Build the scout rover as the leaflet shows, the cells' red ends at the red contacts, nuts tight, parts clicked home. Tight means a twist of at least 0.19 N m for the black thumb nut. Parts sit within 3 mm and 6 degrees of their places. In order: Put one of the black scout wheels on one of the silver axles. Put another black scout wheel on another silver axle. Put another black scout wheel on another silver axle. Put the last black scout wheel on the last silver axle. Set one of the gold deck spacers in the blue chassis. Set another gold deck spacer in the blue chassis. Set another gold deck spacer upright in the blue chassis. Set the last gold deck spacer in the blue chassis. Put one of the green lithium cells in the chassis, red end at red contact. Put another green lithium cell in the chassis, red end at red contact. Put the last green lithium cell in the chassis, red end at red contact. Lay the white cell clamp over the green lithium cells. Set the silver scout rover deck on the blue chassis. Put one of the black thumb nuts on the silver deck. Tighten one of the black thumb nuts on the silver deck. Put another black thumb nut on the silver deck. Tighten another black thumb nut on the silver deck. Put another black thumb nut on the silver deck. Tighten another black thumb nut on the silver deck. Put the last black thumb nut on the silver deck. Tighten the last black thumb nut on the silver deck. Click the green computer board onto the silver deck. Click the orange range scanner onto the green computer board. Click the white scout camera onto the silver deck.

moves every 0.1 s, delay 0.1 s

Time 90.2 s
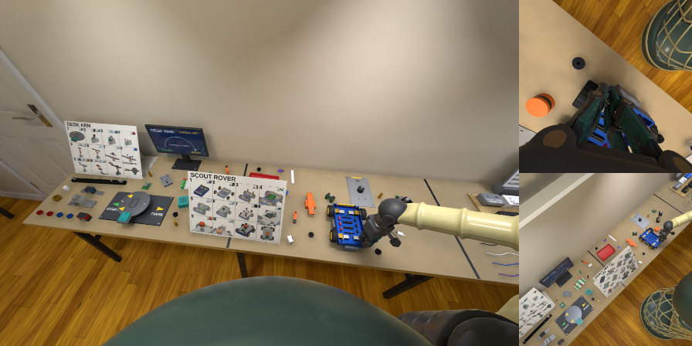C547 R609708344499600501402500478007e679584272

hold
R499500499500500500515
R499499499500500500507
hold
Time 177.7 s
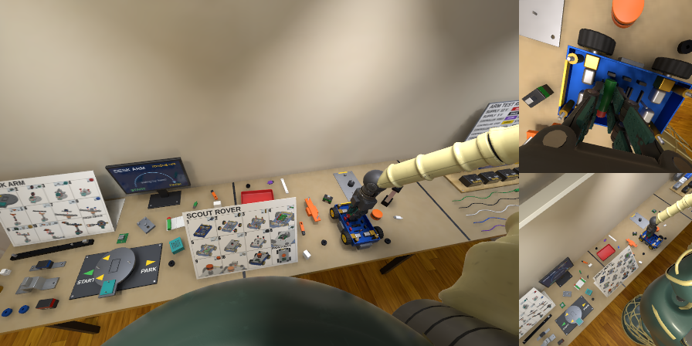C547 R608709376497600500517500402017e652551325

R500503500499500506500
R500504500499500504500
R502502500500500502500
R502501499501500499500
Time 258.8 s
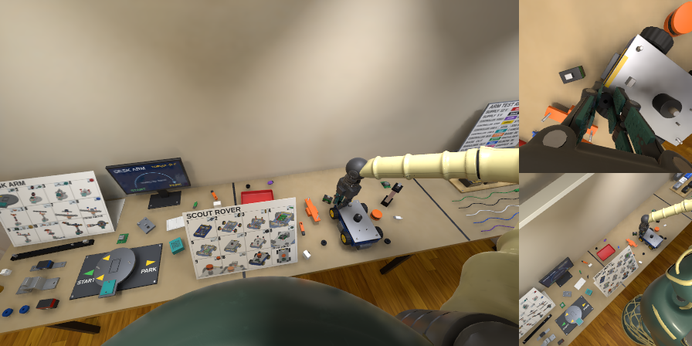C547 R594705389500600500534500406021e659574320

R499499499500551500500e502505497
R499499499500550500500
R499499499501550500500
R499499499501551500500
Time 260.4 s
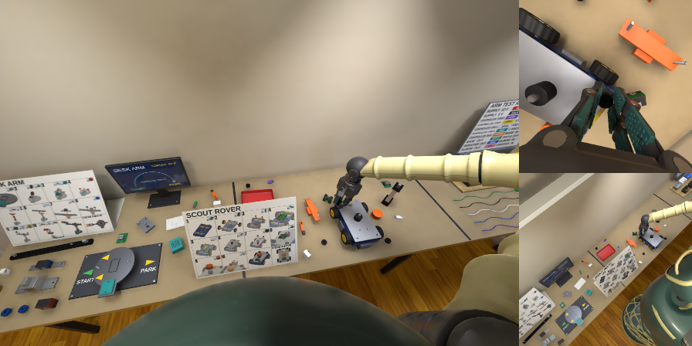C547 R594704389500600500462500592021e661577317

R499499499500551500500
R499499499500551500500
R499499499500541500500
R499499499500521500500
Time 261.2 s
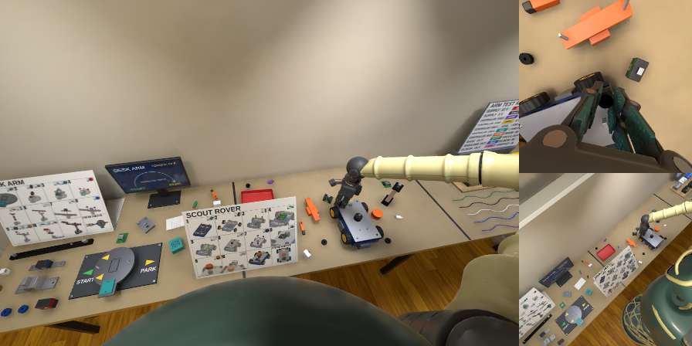C547 R594704389500600500544500590021e661578317

R499499499500462500500e502502499
R499499499500453500500
R500500499500449500500
R500499501500449500500
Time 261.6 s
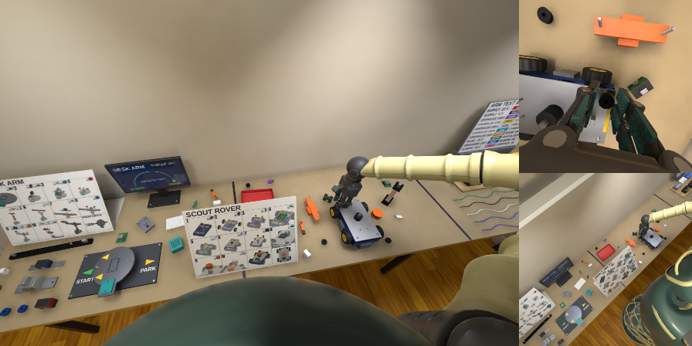C547 R594703389500600500484500599031e662577317

R499500500500449500500
R499499500500449500500e500500501
R499499500500449499500
R500499500500449500500
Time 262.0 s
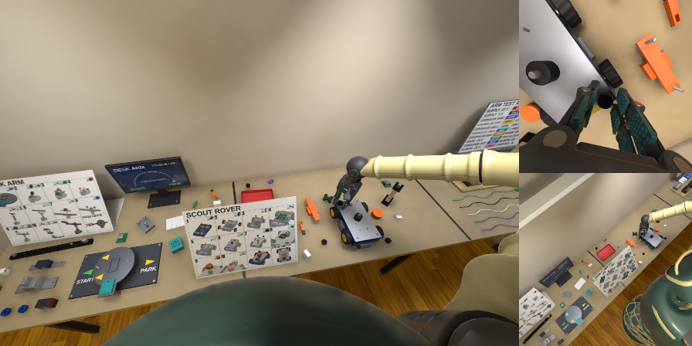C547 R594704389500600500420500559031e661577317

R499499500500449500500
R499499500500449500500
R499500499500449500500e501500499
R500500499500450500500
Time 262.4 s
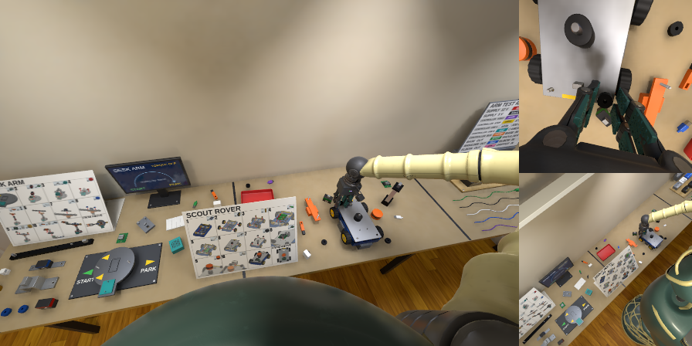C547 R594704390500600500401500486031e660576318

R500499499500450500500
R499498501500449500500
R499499501500449500500
R499500500500449500500
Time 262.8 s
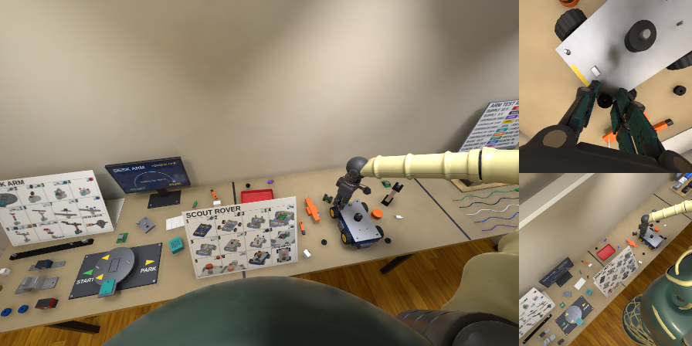C547 R594703389500600500439500421031e660575318

R500500500500449500500e500499500
R500500499500449500500
R500499499500449500500
R499499500500449500500
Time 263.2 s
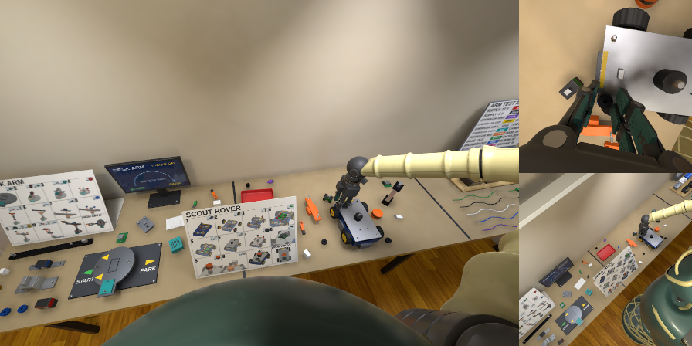C547 R594703389500600500512500401031e660573319

R499499500500450499500
R499500500500449499500e499498502
R499499500500449500500
R500500499500449500500
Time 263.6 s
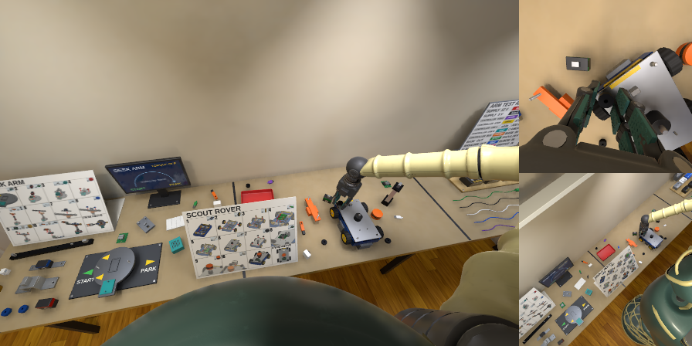C547 R594704389500600500578500437031e659573320

R499500500500449500500e499499501
R499499500500449500500
R499499500500449500500
R500499500500449499500
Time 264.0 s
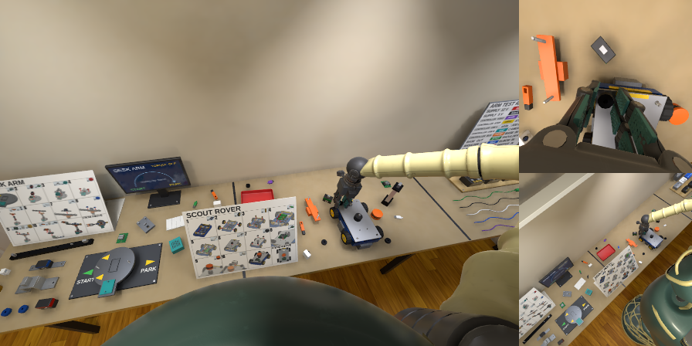C547 R594704389500600500600500510031e659572320

R500499500500459499500
R499499500500479500500e500501500
hold
hold
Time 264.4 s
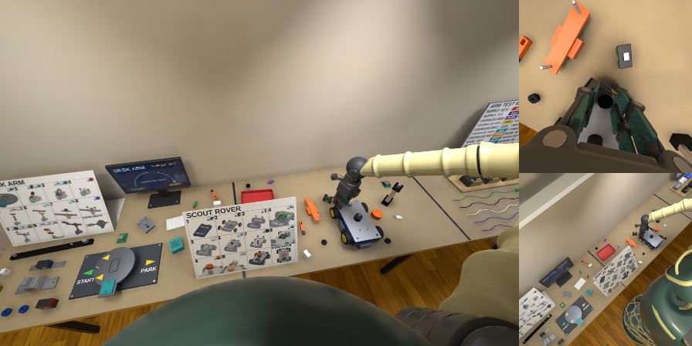C547 R594704390500600500584500555031e658571321

hold
R499499500500512500484
R499499499500525500500
R500500499500538500500
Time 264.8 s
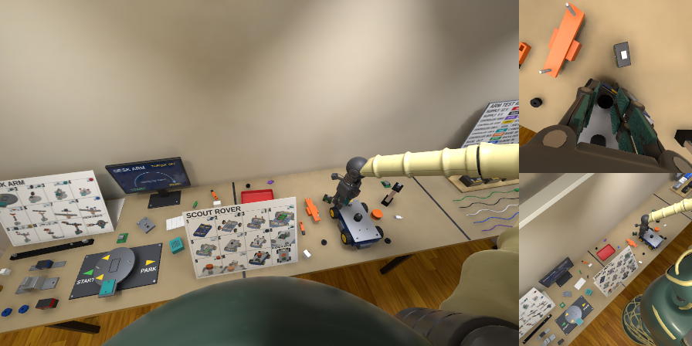C547 R594704390500600500590500544025e658571321

R500500499500547500500e502505497
R500500499500550500500
R500500499500551500500
R500500499500551500490
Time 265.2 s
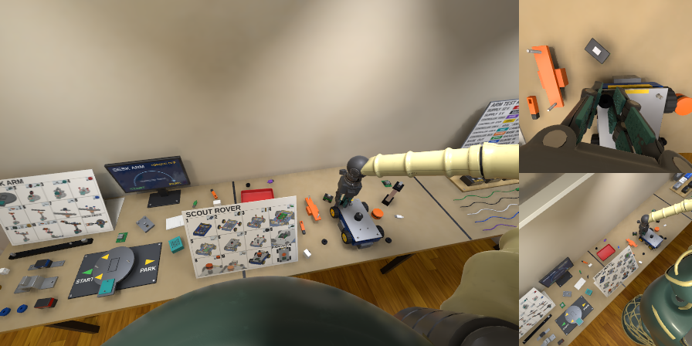C547 R594702389500600500597500476021e659571320

R500500499500551500500
R499500499500551500500
R499500499500551500500e501505499
R499500499500551500500
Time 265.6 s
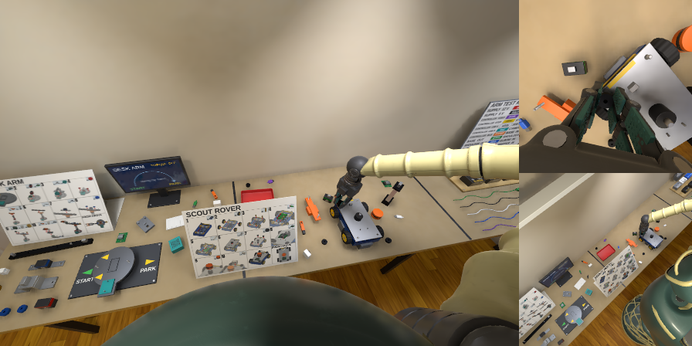C547 R594703389500600500552500415021e659572320

R499500499500551500500
R499500499500551500500
R499500499500551500500
R499500499500551500500
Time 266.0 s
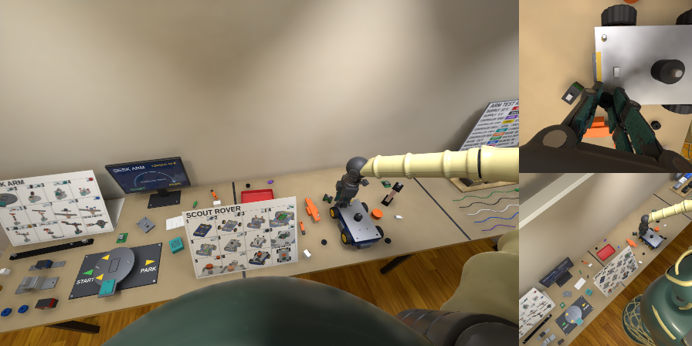C547 R594704389500600500477500403021e660574319

R499500499500551500500e503506496
R499500499501551500500
R499500499501551500500
R499500499501551500500
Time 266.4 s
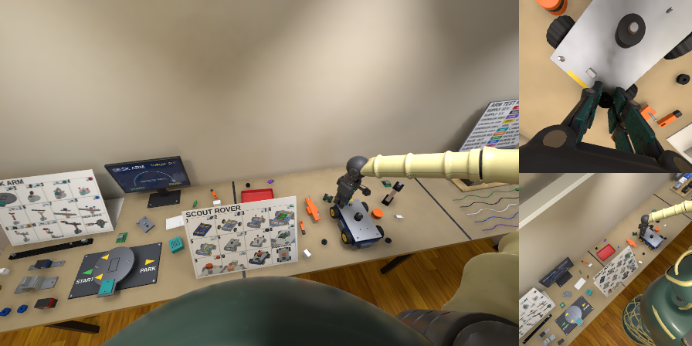C547 R594703389500600500415500447021e660575318

R499501499500551500500
R499501499500551500500
R499501499500550500500e502505498
R499501499500551500500
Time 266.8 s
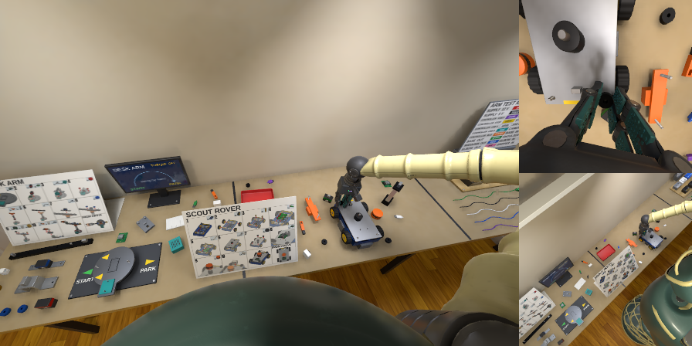C547 R594703390500600500402500521021e661575318

R499501499501551500500
R499501500500551500500
R499501500500551500500
R499501500500551500500
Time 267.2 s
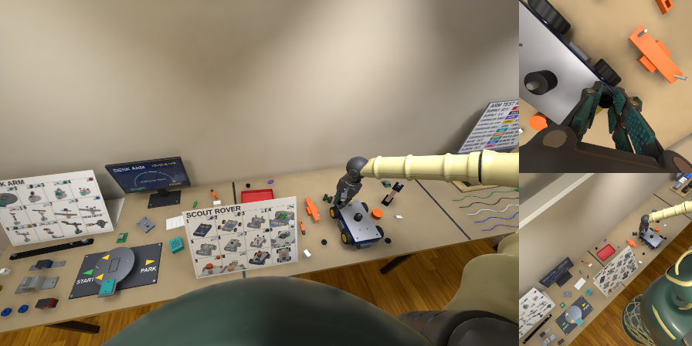C547 R594704390500600500445500584021e661577318

R499501500500551500500
R500501500500551500500
R500501500500550500500
R500501500500541500500
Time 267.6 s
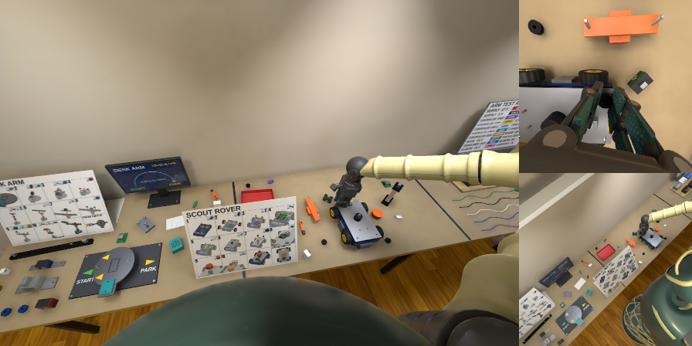C547 R594704390500600500519500598021e661577317

R499501500500521500500
Re502505496
hold
hold
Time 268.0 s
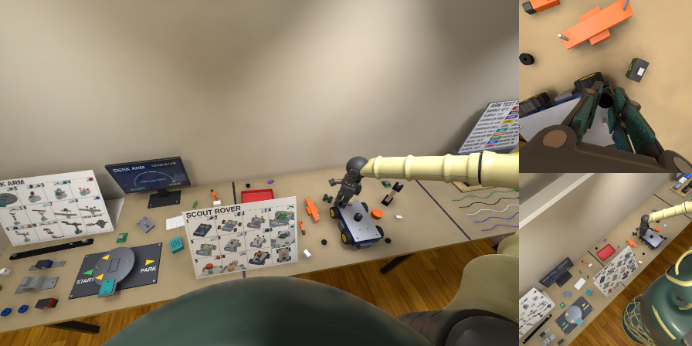C547 R594704390500600500546500589021e661578317

hold
R499500500500500500500
hold
hold
hold
R499499500500500500500
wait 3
R499500499500488500515
R499500499500474500510
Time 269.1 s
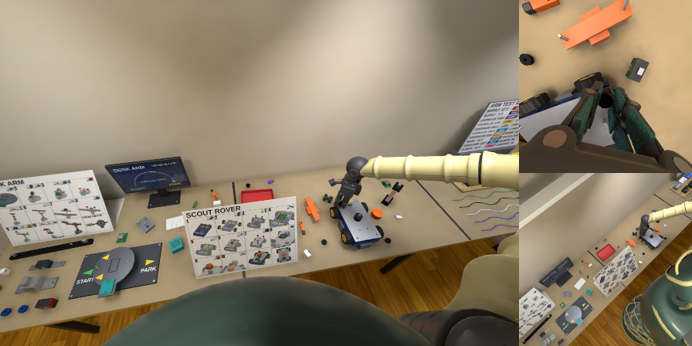C547 R594704389500600500544500590021e661578317

R499500499500462500500
R500499500500454500500
R500500500500450500500
R500500500500449500500
